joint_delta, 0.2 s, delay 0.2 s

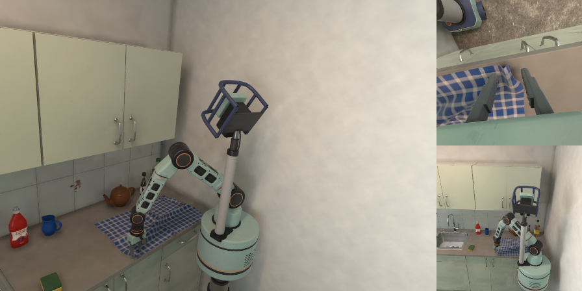R joints -64 47 -6 111 11 23 49, 292 431 948, 1 0 -100, 0 100 0, 40. Torso joints 292. Camera -643 1193 1982, 53 -79 -31, -79 -59 14

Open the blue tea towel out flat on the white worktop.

R496479495504497519503500
